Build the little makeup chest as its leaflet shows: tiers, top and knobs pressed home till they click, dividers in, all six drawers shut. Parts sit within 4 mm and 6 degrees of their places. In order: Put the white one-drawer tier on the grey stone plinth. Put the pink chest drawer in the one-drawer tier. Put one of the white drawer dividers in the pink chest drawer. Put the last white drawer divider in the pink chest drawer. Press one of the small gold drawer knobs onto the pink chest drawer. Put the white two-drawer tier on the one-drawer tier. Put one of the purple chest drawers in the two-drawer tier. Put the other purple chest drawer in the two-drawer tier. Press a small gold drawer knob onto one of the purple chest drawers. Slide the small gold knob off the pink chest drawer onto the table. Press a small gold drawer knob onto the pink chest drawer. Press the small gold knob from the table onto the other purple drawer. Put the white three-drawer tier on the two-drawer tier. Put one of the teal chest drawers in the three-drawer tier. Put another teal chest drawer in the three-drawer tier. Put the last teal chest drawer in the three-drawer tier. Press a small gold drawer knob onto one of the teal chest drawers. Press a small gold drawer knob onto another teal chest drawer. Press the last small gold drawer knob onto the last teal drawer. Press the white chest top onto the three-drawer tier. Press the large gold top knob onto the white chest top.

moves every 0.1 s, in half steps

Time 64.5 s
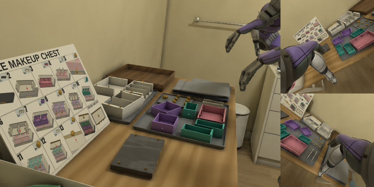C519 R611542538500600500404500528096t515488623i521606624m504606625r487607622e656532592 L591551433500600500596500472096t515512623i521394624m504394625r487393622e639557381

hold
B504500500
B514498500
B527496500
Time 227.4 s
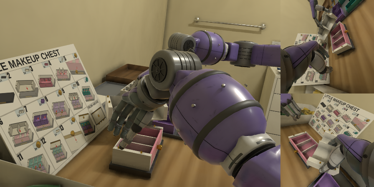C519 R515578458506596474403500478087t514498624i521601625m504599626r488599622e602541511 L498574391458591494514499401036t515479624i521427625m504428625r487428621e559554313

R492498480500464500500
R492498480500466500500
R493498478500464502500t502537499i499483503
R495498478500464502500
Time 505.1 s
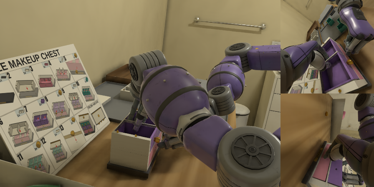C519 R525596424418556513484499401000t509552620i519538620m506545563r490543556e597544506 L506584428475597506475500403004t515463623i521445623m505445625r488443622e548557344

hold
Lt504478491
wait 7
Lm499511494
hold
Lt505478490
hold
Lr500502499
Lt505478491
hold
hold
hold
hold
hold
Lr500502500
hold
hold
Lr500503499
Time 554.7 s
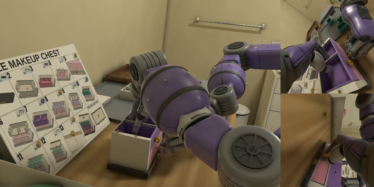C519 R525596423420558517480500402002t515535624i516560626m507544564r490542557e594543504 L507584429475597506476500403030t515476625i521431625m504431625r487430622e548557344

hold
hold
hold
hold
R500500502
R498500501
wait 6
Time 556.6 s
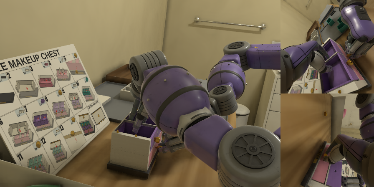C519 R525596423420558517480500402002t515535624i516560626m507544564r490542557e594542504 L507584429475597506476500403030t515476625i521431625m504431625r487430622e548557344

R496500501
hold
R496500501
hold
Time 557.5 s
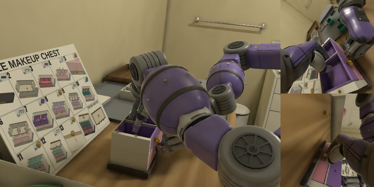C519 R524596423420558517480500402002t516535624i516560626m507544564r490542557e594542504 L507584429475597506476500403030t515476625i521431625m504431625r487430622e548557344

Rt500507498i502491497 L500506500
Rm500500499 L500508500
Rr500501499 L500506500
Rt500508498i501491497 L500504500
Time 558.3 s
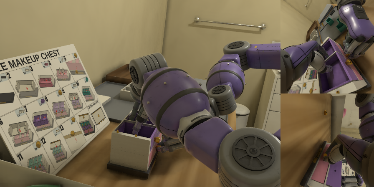C519 R524596423420558517479500402002t516535624i516559625m507545563r490543556e594542504 L507586429475597506476500403030t515476625i521431625m504431625r487430622e548558344

hold
L500502500
L500506500
L498508500
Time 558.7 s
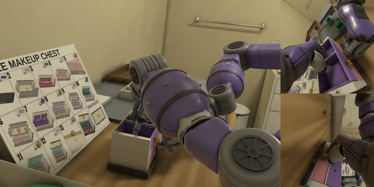C519 R524596423420558517480500402002t516535624i516559626m507545562r490543556e594542504 L507586429475597506476500403030t515476625i521431625m504431625r487430622e549558344

L498508500
L500510500500500500500
Rt499507498i501492497 L500512500
Rt499506498m500499501
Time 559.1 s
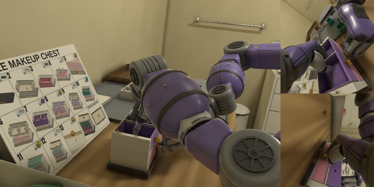C519 R524596423420558517480500402002t515535624i516559625m507545562r490543556e594542504 L507586429475597507475501403030t515476625i520432625m504431625r487430622e549559344

Rr500499501 Li501499501
Ri501493498 Li501498501
hold
hold
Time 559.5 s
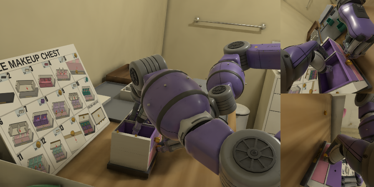C519 R524596423420558517479500402002t515534624i516559625m507544563r490542557e594542504 L507586429475597507475501403030t515476625i521432625m504431625r487430622e549559344

Rt500508498i501492497 L499514498
L499516498i501497501
L499518498
L500520498
hold
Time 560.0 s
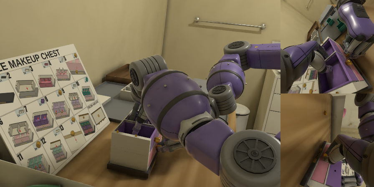C519 R524596423420558517479500402002t515534624i516559625m507544563r490542557e594542504 L507586429475596508476502403030t515476625i521432625m504431625r487430622e549559344

Li501496502
hold
hold
Li501494501
hold
hold
L499522498i501494501
L499524498i501493501
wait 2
R498502501t501507498i501493498 L500524500
R496502501 Li501493502
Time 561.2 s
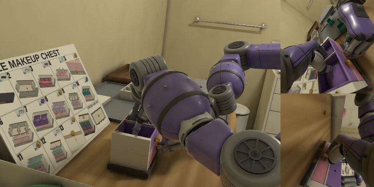C519 R524596423420558517480500402002t515534624i516559625m507544563r490542557e594542504 L507586429475596508476502403029t515476624i521432625m504431625r487430622e549559344

R494502501
R491502502
Rt499508498i501492498m500500501
R491502502t499510497i502490497 Li502492502
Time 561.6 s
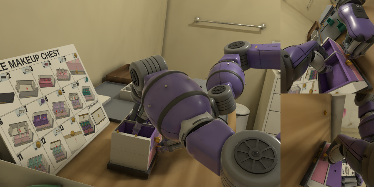C519 R524596423420558517480500402002t516535624i516559625m507544563r490542557e594542504 L507586429475596508476502403030t515476625i521432625m504431625r487430622e549559344

Rt499511497i502489497m500501500r500501499
Rt499512496i502487496m500501499 Li502491502
Rt499514496i502486495
Rt499515495i502485494
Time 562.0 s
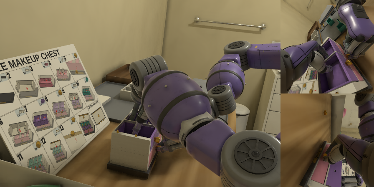C519 R524596423420558517479500402002t517535624i516559625m507545563r490543556e594542504 L507586429475596508476502403030t515476625i521432625m504431625r487430622e549559344

Rt499519493i503482492 Li502490502
R489502504t501525490i505476489 Lt500499499
R488500506t501526489
Rt500526489i505476489
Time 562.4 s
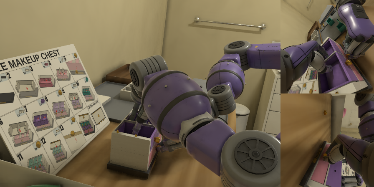C519 R524596423420558517480500402001t517535624i516558625m507545563r490543556e594542504 L507586429475596508476502403029t515475624i521432625m504431625r487430622e549559344

R488502506 Lt500501500i502489502
R488502506 Lt500501501
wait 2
Li502489502
hold
R486502507 Li502488502
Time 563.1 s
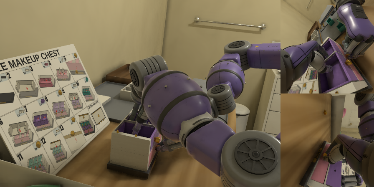C519 R524595423421558517480500402001t518536624i516558625m507545563r490543556e594542504 L507586429475596508476502403030t515476625i521432625m504431625r487430622e549559344

R484500507t498525489i505475488
R482500506
R482500508
R482502508
Li502488502
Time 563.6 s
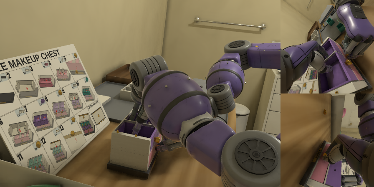C519 R523595423421559516480500402001t518536624i516558625m507545563r490543556e594542504 L507586429475596508476502403030t515476625i521431625m504431625r487430622e549559344

hold
Rt496524490i505474488
Li502488501
R480502508
Li502487501
R478502507t500525489i505475488
R477500509
Li502488502
R477502509
hold
Li502489502
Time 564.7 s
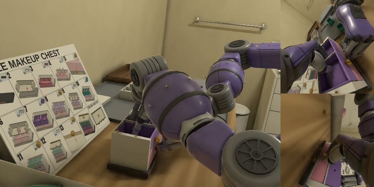C519 R523595423421559516480500402001t519536624i516558625m507545563r490543556e594541504 L507586429475596508476502403030t515476625i521430625m504431625r487430622e549559344

hold
hold
R475502509 Li502489502
R475502511
Li502490502
R475504511
Li502491502
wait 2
R473504512 Li502492501
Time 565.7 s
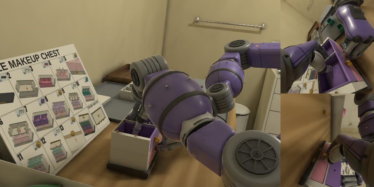C519 R523595423421559516480500402001t520536624i516558625m507545563r490543556e594541504 L507586429475596508476502403031t515476625i521430626m504431625r487430622e549559344

R472502514
L498526500
hold
Li502494501
hold
R476504513 Li502495500
R478504513
R481504512 Li502496500
R481504510
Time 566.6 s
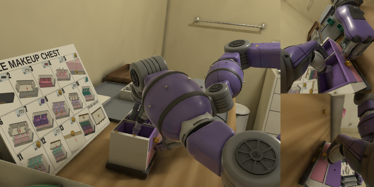C519 R523595423421559515481500402000t520536624i516558625m507545563r490543556e594541504 L507586429475596508476502403031t515476625i521428625m504431625r487430622e549559344

R483504510 Li502497501
R486504509502502500500 Li502498501
R488504507
Li502499501
R492504506
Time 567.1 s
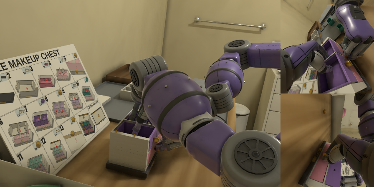C519 R523595423421559516481500402000t520536624i516558625m507545563r490543556e594541504 L507586429475596508476502403031t515476625i521429625m504431625r487430622e549559344

R493506504
R495506505 Lt500499499i501499501
R497506503
Li501500501
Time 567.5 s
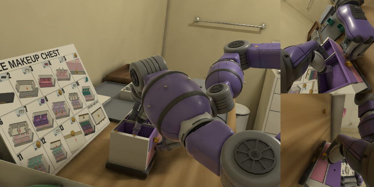C519 R523595423420558516480500402000t520536624i516558625m507545563r490543556e594542504 L507586429475596509476502403030t515475624i521430625m504431625r487430622e549559344

Li501500502
Lt500500501
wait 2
R500506502t499523491i504477490 Li501499500
Rt499521492i504479491
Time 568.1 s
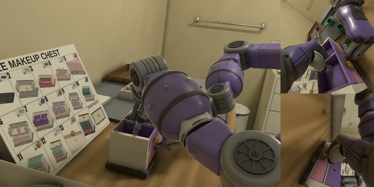C519 R523595423420558517480500402001t519536624i517559625m507545563r490543556e594542504 L507586429475596509475503403030t515475625i521431626m504431625r487430622e549559344

R501506502t499519493i503481492
R502506500t499518494i502482493
R502506499t500517494
R502506499t500516494i503484494
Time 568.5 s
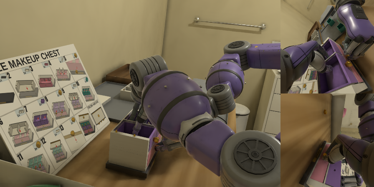C519 R523595423420558517480500402001t518536624i516559625m507545563r490543556e594542504 L507586429475596509475503403030t515475625i521431626m504431625r487430622e549559344

Lt500501499
hold
Ri503485494 Li501499500
hold
Rt501515495
hold
R498504501
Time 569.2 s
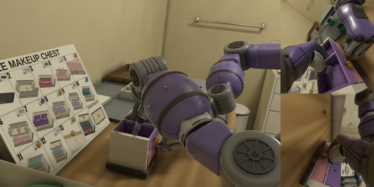C519 R523595423420558517480500402001t518536624i516559625m507545563r490543556e594542504 L507586429475596509475503403031t515476624i521430625m504431625r487430622e549559344

R496504501 Lt500499501
R495504503
Li502500501
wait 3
Rt501508498i501492498
Rt500499500i500499500 Lt500500499
Ri500501500 Li501501500
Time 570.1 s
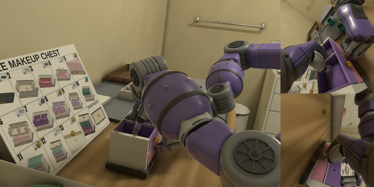C519 R523595424420558517480500402002t520535624i516560626m507545563r490543556e594542504 L507586429475596509476502403030t515475624i521430625m504431625r487430622e549559344

Rt500498500i500501500
Rt500498500i500502500 Lt500501500
Rt500497500i500502500 Li501501501
Rt498490500i500508499m500498503r500498504
Rt496488500i499507499m500499503r500499505
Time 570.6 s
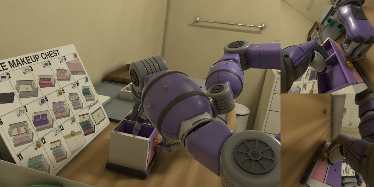C519 R523596424421558517480501402010t519531624i516566625m507544565r490542558e594542504 L507586429475596509476503403030t515476624i521431625m504431625r487430622e549559344

Rt494488500i499504500m499498507r500499505
Rt494491500m499499507r500499505
Rt494493500m500500506r500499504
Rt494494501m500500502r500499504
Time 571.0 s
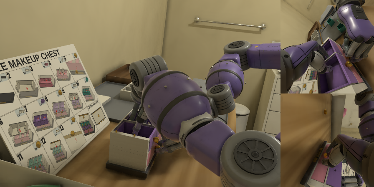C519 R523596423421559517480500402017t517524623i515569625m506543572r490541564e594542504 L507586429475596509476503403030t515476624i521431626m504431625r487430622e549559344

Rt494495501m500500502
Rt494496501m500500502
Rt494496501
Rt494497501m500501501
Rt494497501
Rt493497500
hold
R493500503t493498500 L499522496
R495498503 L499518496
R498498501 L499510496
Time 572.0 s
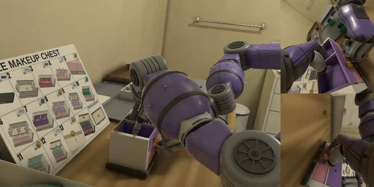C519 R524596423421559517480500402017t515524625i515569625m506544574r490541566e594542504 L507586429475596509476502403030t515476624i521430626m504431625r487430622e549559344

R500498500 L501502496
R502498499 L501490496
R507496496t496499500 L500478498i500501499
R513494495t498500499 L500464502i499500499
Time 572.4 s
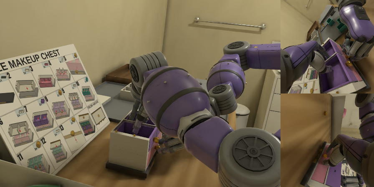C519 R525595423421558517479501402018t510523625i515569625m506544574r490541566e594542504 L507584429475597507476500403030t515476624i522431626m504431625r487430622e548557344

R518494494t502501500 L501458502
R515496495t505502500e500494502 L499458496500498500500
R511496496 L493456488500496502500
R507498497 L484460472499494504500
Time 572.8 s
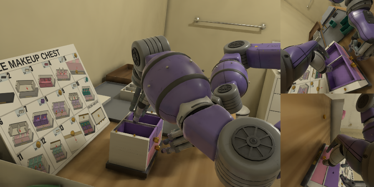C519 R528594422420558517480500402017t514524625i515569625m506544574r490541566e594542505 L506575428475597506477500403030t515476624i521431625m504431625r487430622e547553344

L475466455501490504500
L466474443501486506500
L458478431500482508500
L457484427500480508500
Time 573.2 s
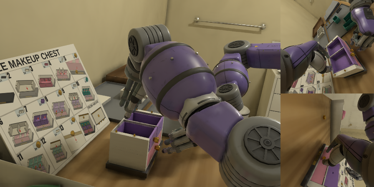C519 R528594422421558517480500402016t514525625i515569625m506544574r490541566e594542505 L499568416470595504486499401030t515476624i521431625m504431625r487430622e547550337

L458492425500480508500e514490448
L457500427500480508500
L457504427500482508500
L457506427500482508500
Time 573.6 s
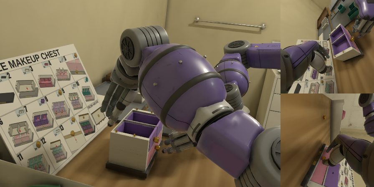C519 R528594422421558517480500402016t514525625i515569625m506544574r490541566e594542505 L490567400464593499501500400030t515476624i521431625m504431625r487430622e550549327

L457504427500480508500
L463502436500482508500
L472502451501486506500
L482500469499492504500
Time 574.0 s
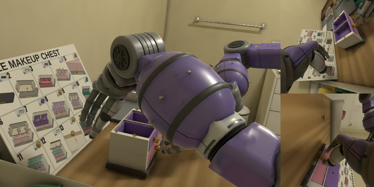C519 R528594422421558517480501402016t514525625i515569625m506544574r490541566e594542505 L482568386459591495514501401030t515476624i521431625m504431625r487430622e554549320

hold
L499500498
hold
hold
R506498493500498492500
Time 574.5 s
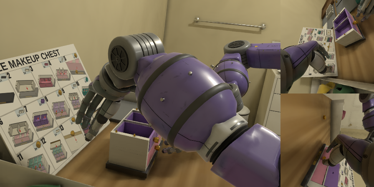C519 R528594422421558517480501402016t514525625i515569625m506544574r490541566e594542505 L481568385459591494515500401030t515476624i521431625m504431625r487430622e554549319

R511494486498496483500
R516492477498494473500
R519492470497494467500
R520490468498494463500
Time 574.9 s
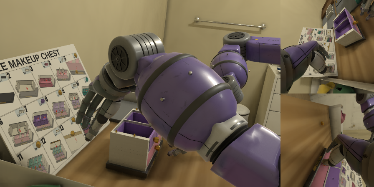C519 R532593417432572513484502401016t514525625i515569625m506544574r490541566e590533502 L481568385459591494515500401030t515476624i521431625m504431625r487430622e554549319

R520492466498492463500
R519492463498492463500
R519494461498494463500
R518494459498494463500e472418434
